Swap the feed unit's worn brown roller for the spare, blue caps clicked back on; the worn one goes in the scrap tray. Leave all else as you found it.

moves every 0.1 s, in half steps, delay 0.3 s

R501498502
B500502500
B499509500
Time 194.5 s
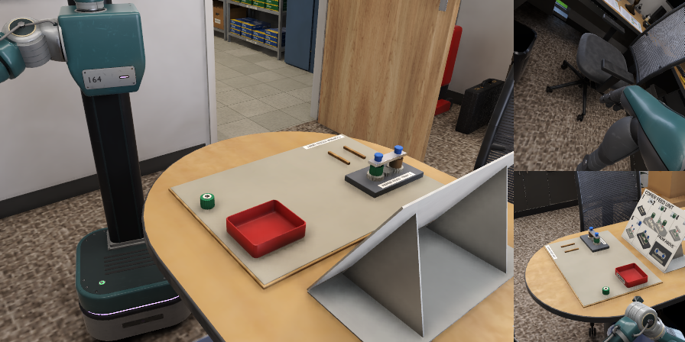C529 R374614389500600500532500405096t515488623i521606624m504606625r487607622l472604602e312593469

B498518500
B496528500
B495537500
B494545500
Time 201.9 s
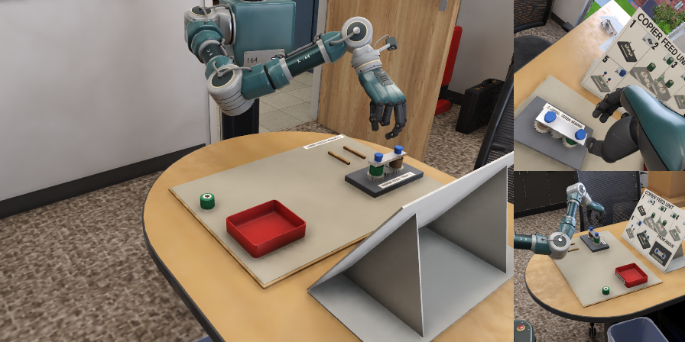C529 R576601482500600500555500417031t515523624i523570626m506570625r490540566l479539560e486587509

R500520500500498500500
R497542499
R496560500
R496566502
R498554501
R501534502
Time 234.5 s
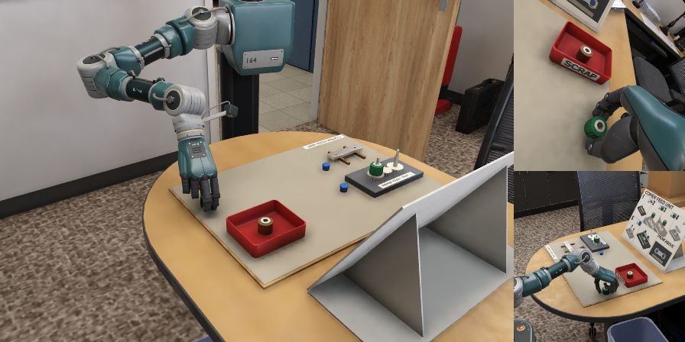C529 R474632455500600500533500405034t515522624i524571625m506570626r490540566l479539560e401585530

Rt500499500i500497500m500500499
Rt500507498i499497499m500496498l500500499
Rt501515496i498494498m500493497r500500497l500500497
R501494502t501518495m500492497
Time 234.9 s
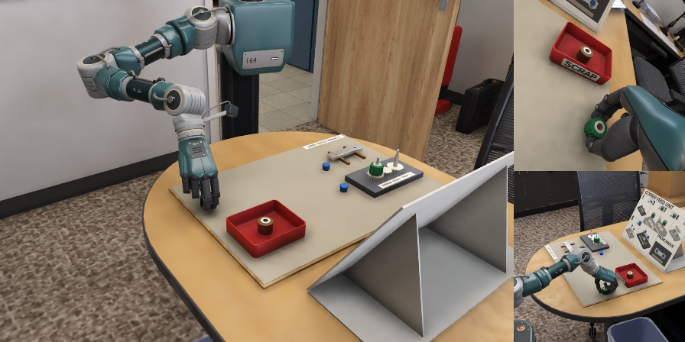C529 R474632455500600500533500405027t515524625i524566626m506566626r490540566l479539560e401585530

R501476502t501513497m500494498r500500497
R501450502r500500497l501501498
R506424504498496501500l501501498
R516408506500494500500r500500497l501501498
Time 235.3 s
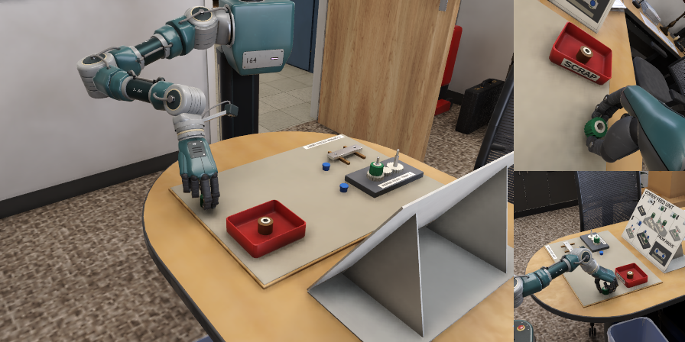C529 R474632455500600501533500405025t515525624i523566625m506565625r490540564l479539557e401585530

R542414513500490500500r500500497l500500498
R568432523500488500500
R590460531501488502500r500501497l500500498
R600484534501488502500e553502457
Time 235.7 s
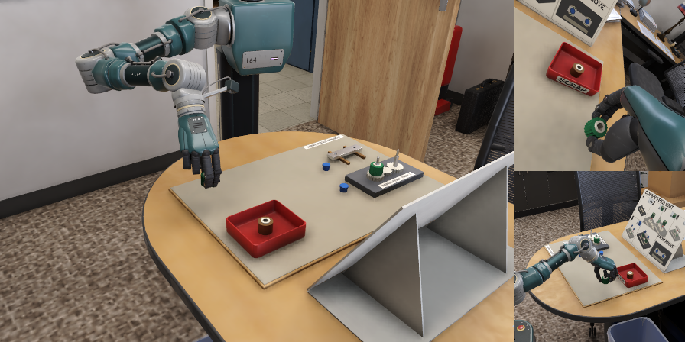C529 R476616455500600500535500406025t515525624i523566625m506565625r490540560l479540555e402581529

R604496537500488500500
R603498535500488500500r500501499l500501499
R605500535500488500500
R606502532500488500500
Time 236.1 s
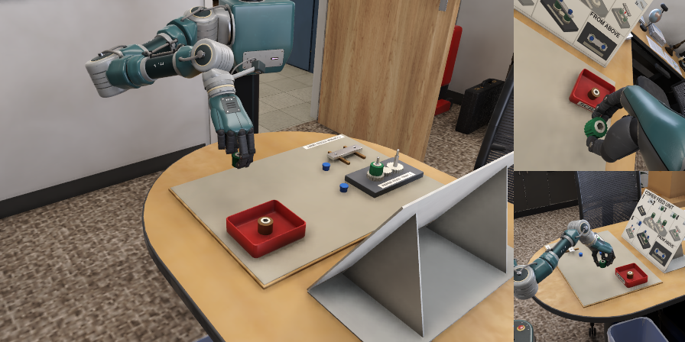C529 R495609461500600500544500410025t515525624i523566625m506565625r490541557l479540553e411581520

R603500535499490498500i500494498r499501499l500501499
R601500536499490498500
R599500537500488500500e578502474
R599500537500488500500e577494477
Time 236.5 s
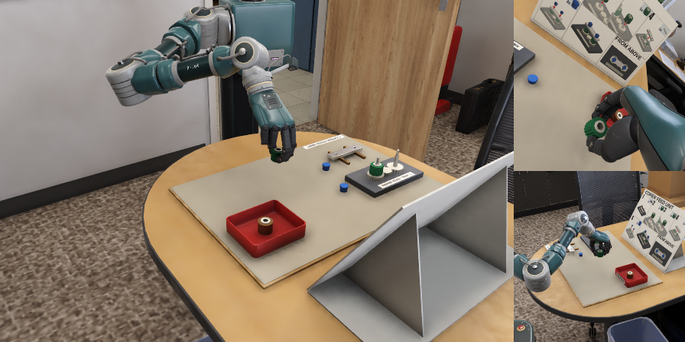C529 R517609468500600500551501414025t515525624i523566625m506565625r490542557l478541552e425583512

R601498536500488500500e584496480
R603500535500488500500
R604498533497488499500
R604496533497488499500
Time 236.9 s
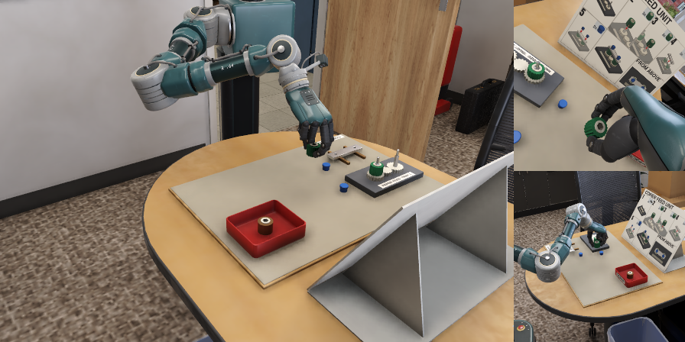C529 R537610475500600500558501418025t515525624i524566625m506565625r489542556l478542551e441584507

R602496534499490498500
R600498534500490500500
R600500534500488500500e588486507
R599500533499488498500
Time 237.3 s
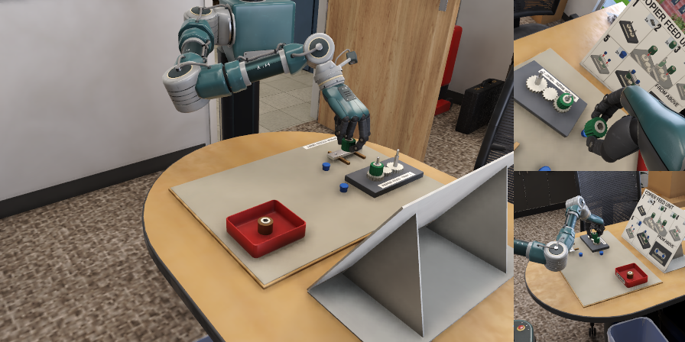C529 R559609482500600500565500424025t515525624i524566625m506565625r489542556l478542551e460584504

R595500533499490498500t501513497m500493498r500501500
R585504531499490498500t501515496i498493498
R558514519497492499500t501517496i498492498m500492497
R528522509500494500500t501518496m499491497
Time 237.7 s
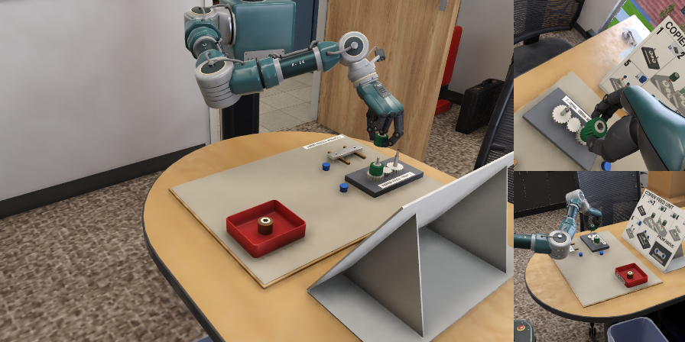C529 R577609487500600500570501429025t515525624i524566625m506565625r489542556l478542551e479581506

R506518504i499491498
hold
R498500501497500499500
Rt501515496i499493498m500492497
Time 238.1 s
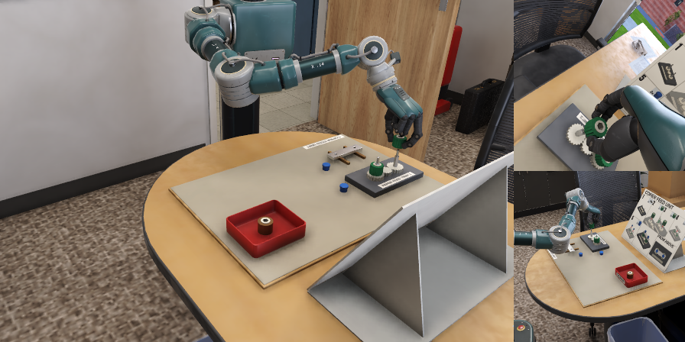C529 R590613491499600501574501433025t515526624i524566625m506565626r490543556l478542551e490582509

Rt500512497i499494498m501494497
hold
hold
R499500503t501512497
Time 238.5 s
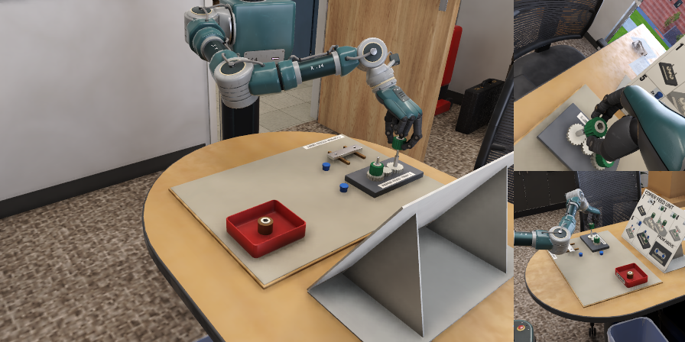C529 R590613491500600500574500433024t515526624i524566625m505565626r490543556l478542551e490582509

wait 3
R502500504
R503502505500502500500
R503504505
R502508504
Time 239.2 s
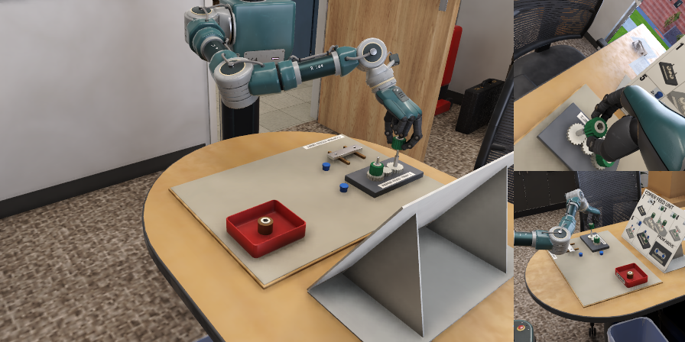C529 R590613491500600500574500433025t515525624i524565625m507565625r490543556l478542551e490582509

R501510502
R501510502
R501510502
R499510503
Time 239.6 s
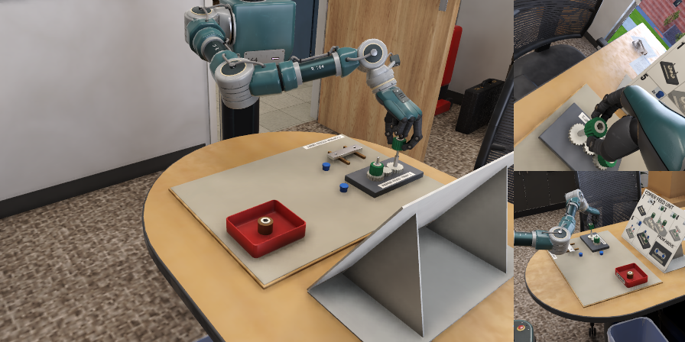C529 R590614492500600500574500432025t515525624i524565625m507565625r490543556l478542551e490583509

R499510503
R498510501
R500508500
R498506501
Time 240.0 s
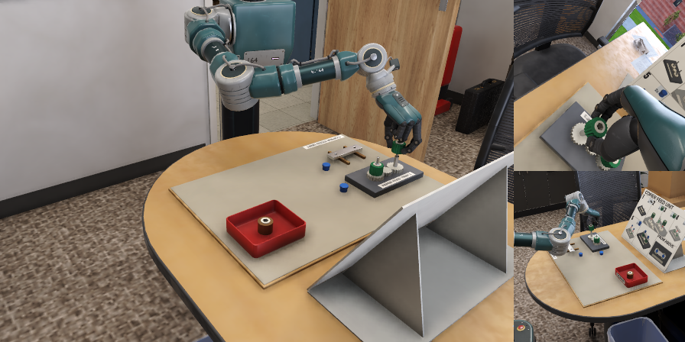C529 R590617492500600500574500432025t515525624i524565625m507565625r490543556l478542551e490584510

R501504502
R503502501
hold
R503500505
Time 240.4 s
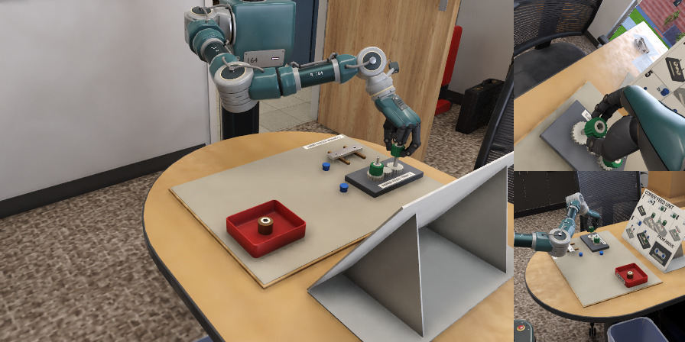C529 R590618492500600500574500432025t515525624i524565625m507565625r490543556l478542551e490585510

R501500506
R498502505
R495502503
R496502500
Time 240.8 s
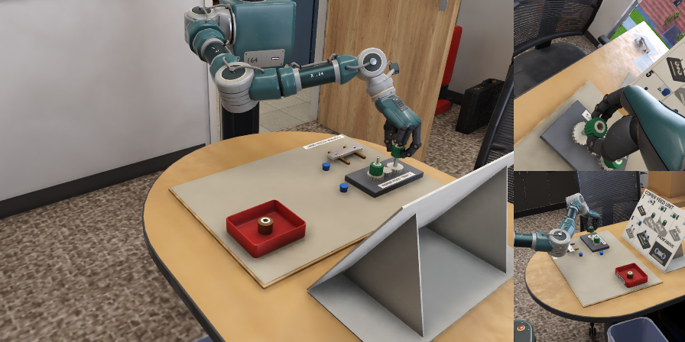C529 R590619492500600500574500432025t515525624i524565625m507565625r490543556l478542551e490586510

R499504498t501514496i498493498m499492497
R502504499t501516496i498492498m499491497
R501506502t502518495i498491498
R501508502t501512497i499494499m500493498
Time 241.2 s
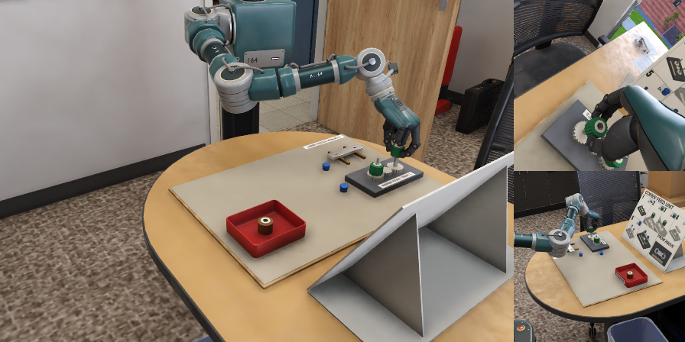C529 R590619492500600500574500432025t515526624i524566625m507566625r490543556l478542551e490586510

R501510502
R501512502
R499512503
R499512503
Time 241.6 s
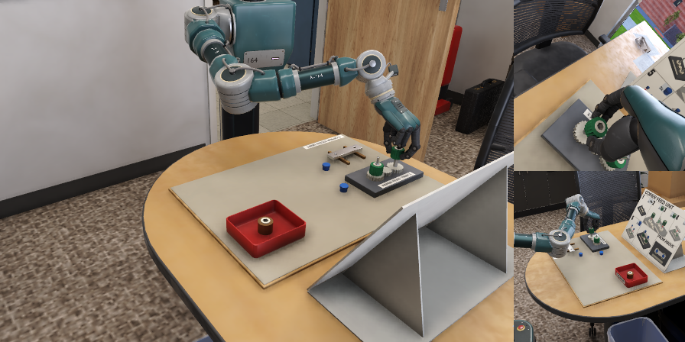C529 R590620492500600500574500432025t515526624i524566625m506565625r490543556l478542551e490587510

R501510502
R501512502
R501512502
R499512503
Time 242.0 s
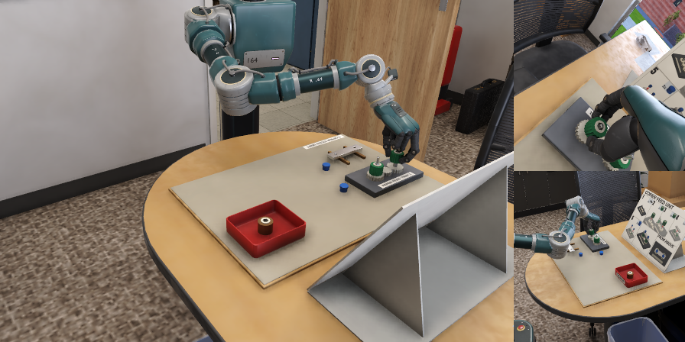C529 R590623492500600500574500432025t515526624i524566625m506565625r490543556l478542551e490588510

R499508503
hold
hold
R501500502t501509498i499495499m500495498
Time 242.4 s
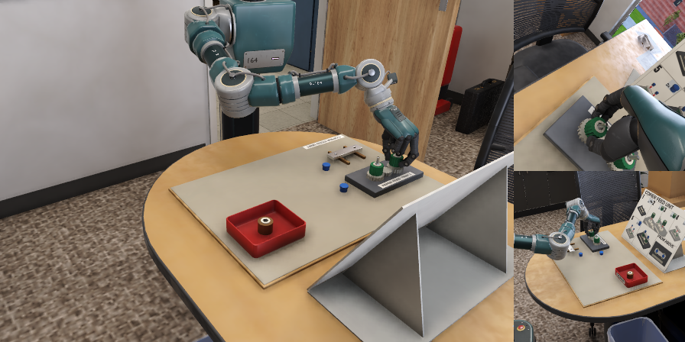C529 R590626492500600500574500432025t515526624i524566625m506565625r490543556l478542551e489589511

Rt500503500i500498500m500498500
Rt500499500i500501500m500501500
Rt500499500i500502500
Rt500499500i500502500m500502500
Rt500498500i500503500m500503500
Rt500494500i500507500m500508500r500499501l500499501
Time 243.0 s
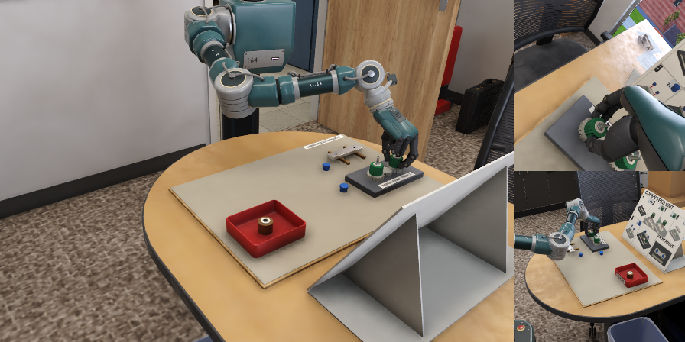C529 R590626492500600500574500432027t515524624i524566626m506566626r490543556l478542551e489590511

Rr500500503l500500503
Rt500497500r500499504l500499504
Rr500499507l501498506
R501494502t500501500
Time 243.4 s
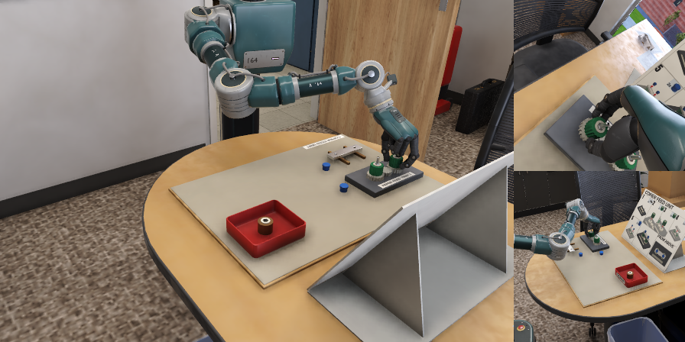C529 R590626492500600500574500432031t515523624i524569626m506568626r490543556l478542551e489590511

R501476502r500499504l501499502
R502456504r500499503l500500502
R498436505500504500500r500500502
R488430512500506500500r500500501
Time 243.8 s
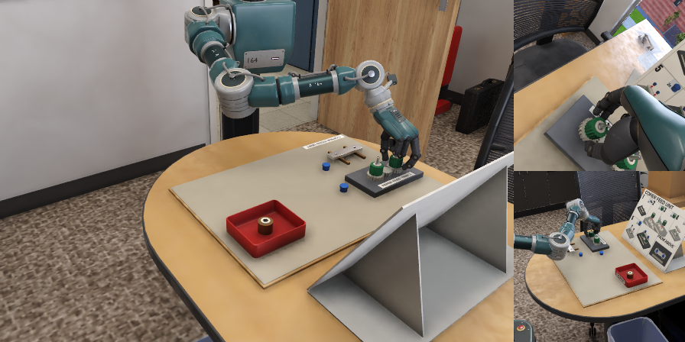C529 R590626492500600500574500432041t515519624i524575626m506575626r490541562l478540556e489590511

R466444536500510500500
R442468560500514500500l501499501e465492486
R430484573500518500500
R427494574501518502500
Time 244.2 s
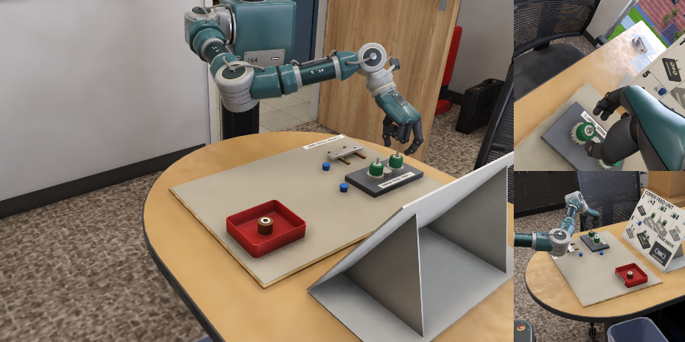C529 R590614493500600500572500431040t515519624i524575626m506575626r490541566l478540559e490584510

R429510574503516501500
R431526570501516502500
R446548554501514502500
R464562537501510502500
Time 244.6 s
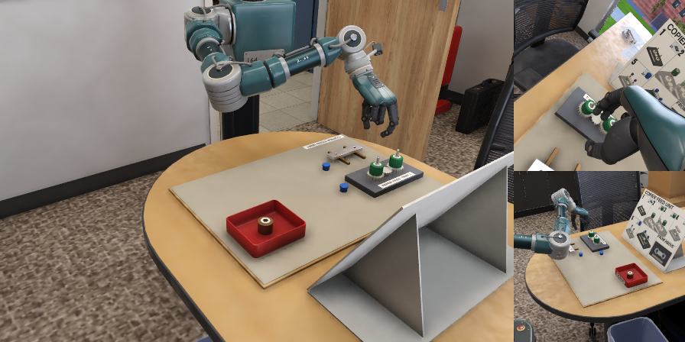C529 R576610506501600500564499423040t515519624i524575626m506575626r490541566l479539560e482585507

R481558520
R492542511
R498522505
hold
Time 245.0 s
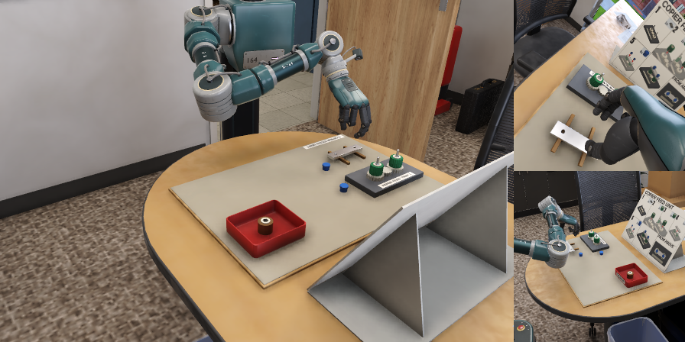C529 R565618517501600500556499417040t515519624i524575626m506575626r490541566l479539560e476592508

hold
R501500502
R501504502
R499518503e496502500
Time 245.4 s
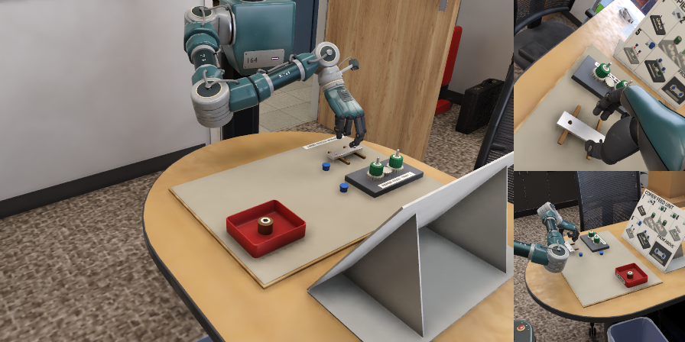C529 R564624518500600500556500417040t515519624i524575626m506575626r490541566l479539560e474595509

R499534503
R499542503
R499538503
R499522503
R499508503
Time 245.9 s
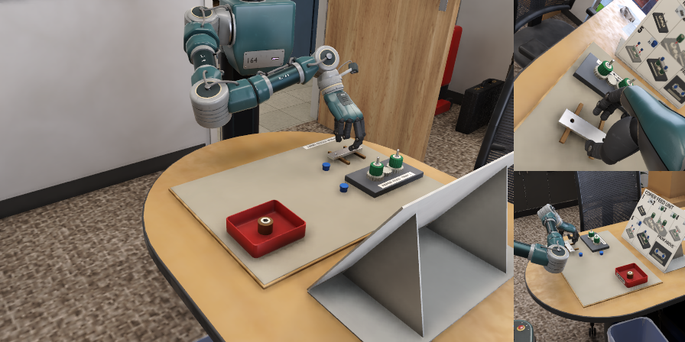C529 R564627518500600500556500417040t515519624i524575626m506575626r490541566l479539560e473596509

hold
R501500502
Rt500503500i500496500m500497500
Rt500505500i500494500m500495500
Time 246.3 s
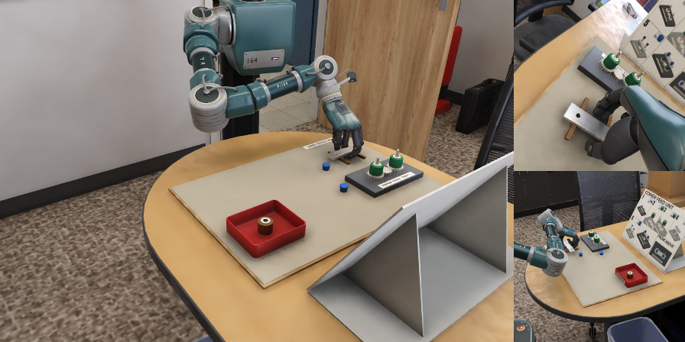C529 R563633518500600500556500417040t515519624i524575626m506575626r490541566l479539560e472599510

Rt500505500i500494500m500495500
Rt500504500i500494500m500495500
Rt500504500i500494500m500495500
Rt500504500i500494500m501495500
Rt500504500i500499500m501495500
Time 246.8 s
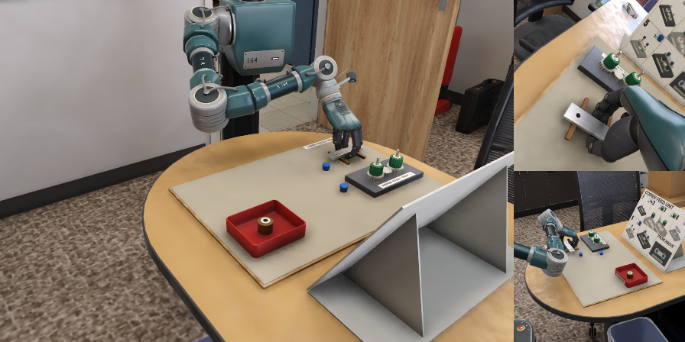C529 R563633518500600500556500417031t515524624i524569626m506570625r490541566l479539560e472599510

Rt500499500m500494500
Rt500504499i499495499m500498499
Rt501512497i499491498m499495497r500500498l500501498
R501496502t502520494i498488497m499493496r500500497l501500497
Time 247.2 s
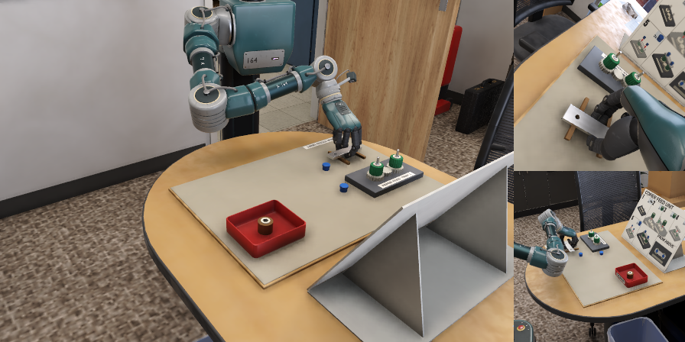C529 R563633518500600500556500417024t515526625i524565626m507565626r490541566l479539560e472599510

R501474502t502522493m499492496
R503444501m500491497r500500497l501500497
R507418497t502520494i498488496r500500497
R515406484l500500498e522428481
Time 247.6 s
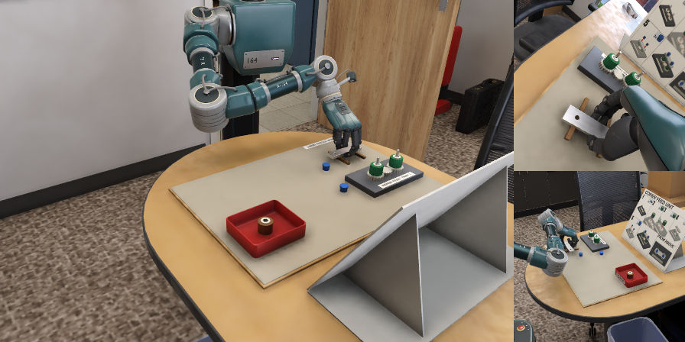C529 R563632518500600500556500417021t515527624i524563626m506564625r490541564l479539558e472599510

R530420457r500500497l500500498e522418481
R545442432e523432487
R557470414r500501497l500501498
R559486406
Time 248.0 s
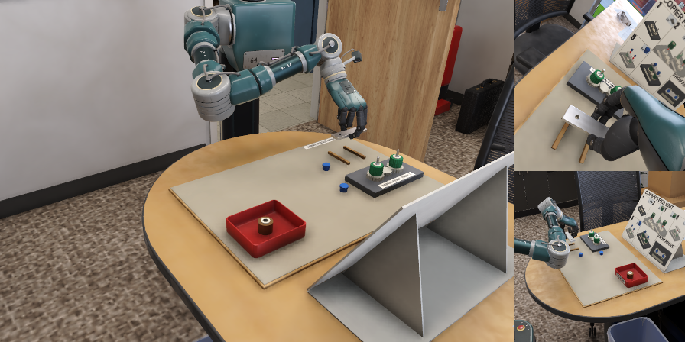C529 R565618517500600500556500417021t515528624i524563626m506564625r490540561l479539555e475591507

R558500408
R552508418r500501498l500501498
R534520446
R514530473
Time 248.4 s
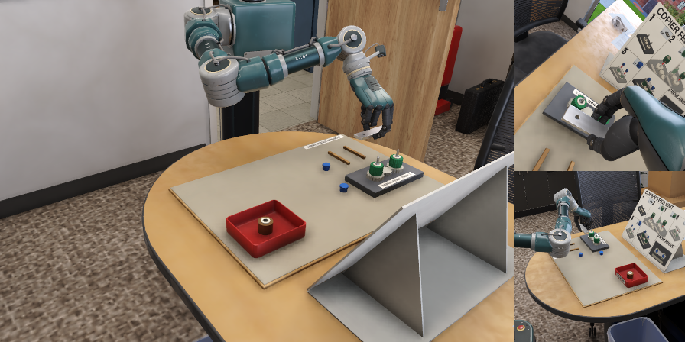C529 R577610497500600501556501417021t515528624i524563626m506564625r490541558l479540553e481581506

R501524493r499501499l500501499
R500510500
hold
hold
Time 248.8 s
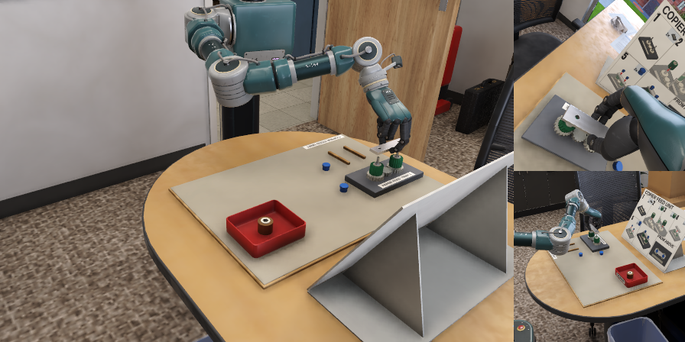C529 R583614487500600501556501417021t515528624i524563626m506564625r490542556l478541551e487581508

R501500502
R500504500499502498500
R499508498501504497500
R499508498
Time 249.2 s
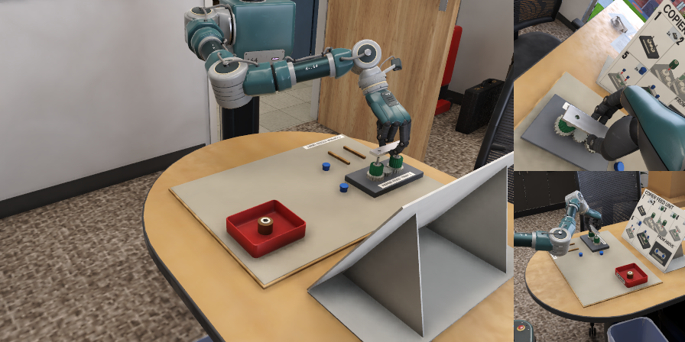C529 R583615487500600500556500417021t515528624i524563626m506564625r489542556l478542551e486582508

R499504498
R500502500
R503502501
R504502503
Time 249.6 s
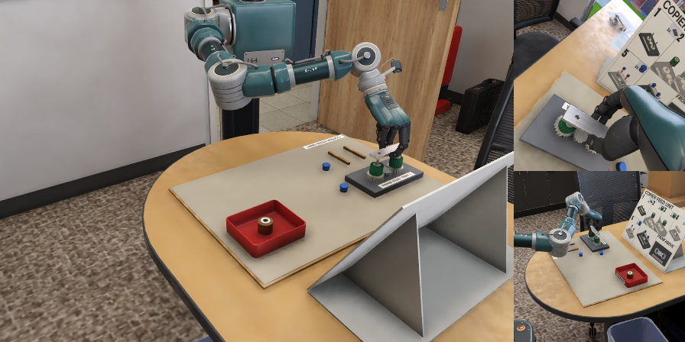C529 R583616486501600501554500416021t515528624i524563626m506564625r489542556l478542551e486583508

R503500507
R499500507
R496500506
R496502502
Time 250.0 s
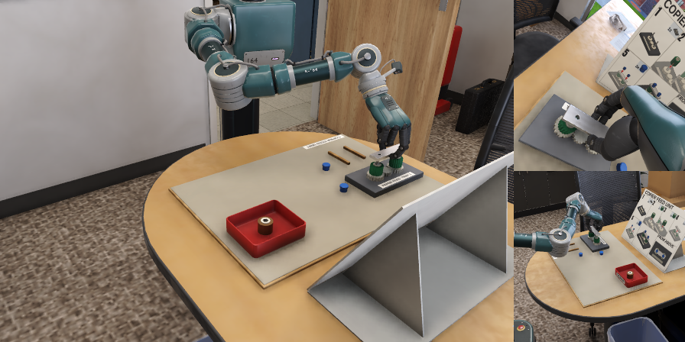C529 R583617486501600501554500416021t515528624i523563626m506564625r489542556l478542551e486583508

R497502499
R501502497
R504502498
R505500502
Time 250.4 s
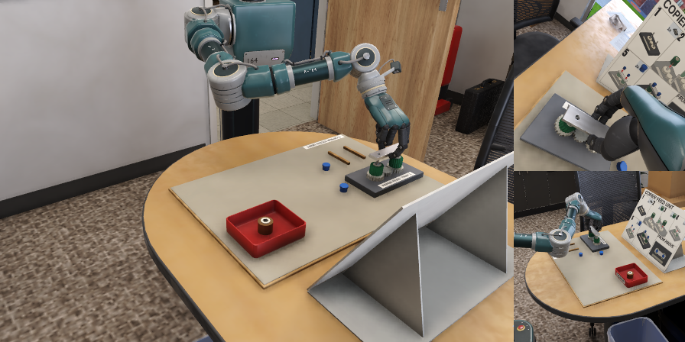C529 R583617487501600501554500416020t515528624i523563626m506564625r489542556l478542551e486583508

R503498507
R501498506
R498500505
R499502503
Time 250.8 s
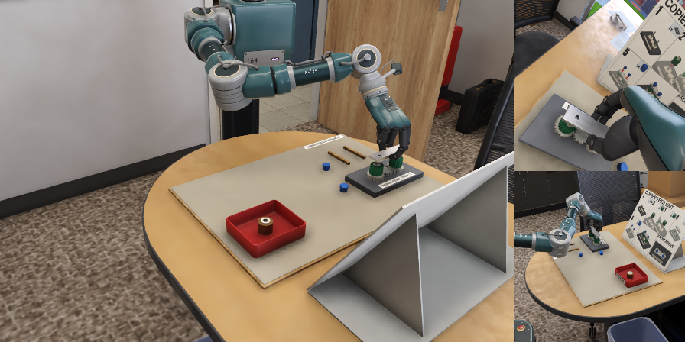C529 R583617486501600501554500416021t515528624i523563626m506564625r489542556l478542551e486584508

R501504502
R501506502
R501508502
R501510502
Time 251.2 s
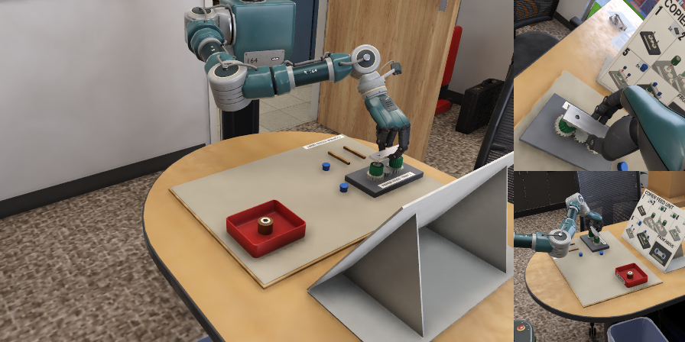C529 R583618486501600501554500416021t515528624i523563626m506564625r489542556l478542551e486584508

R501512502
R499508503
hold
hold
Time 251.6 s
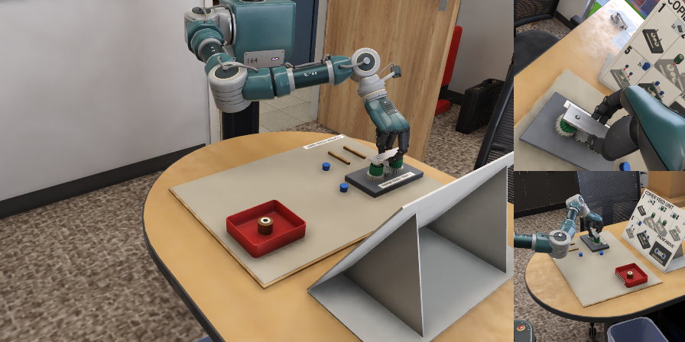C529 R583619486501600501554500416021t515528624i523563626m506564625r489542556l478542551e486585508

Rt502519495i499489497r500501500
Rt501509498i500495499m500496499
Rt500499500i499500500m500500501r500499500
Ri499501500m500501500r500499500
Rt500498500i499502500m500502500
Rt500498500i500502500m500502499
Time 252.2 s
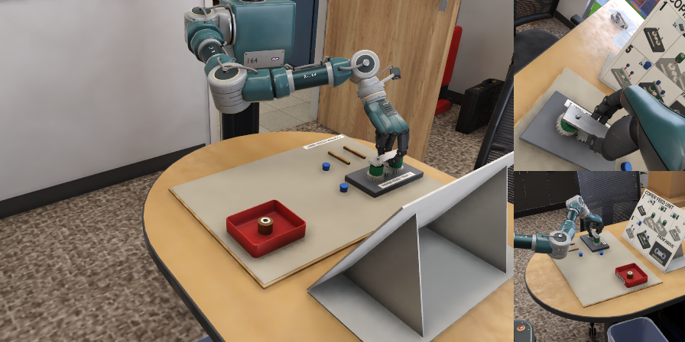C529 R583620486501600501554500416021t515527624i524563626m507564626r490543556l478542551e486585508

R501500502t500497499i500503499m500503499
Rt500497500i500505499m500504499r500500503l500499501
Rt500499500r500499504l501498505
Rr500498508l501498504
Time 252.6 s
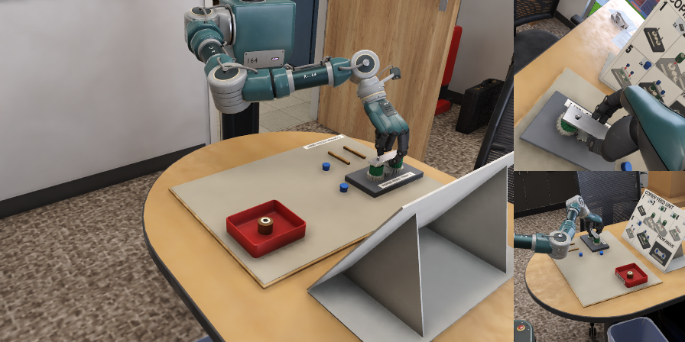C529 R583620486501600501554500416026t515525624i523566626m507566626r490542556l478542551e486585508

Rr500499506l501499506
R501484502i501500500
R501462502r500500502l500499504
R480448509r500500502l500500502
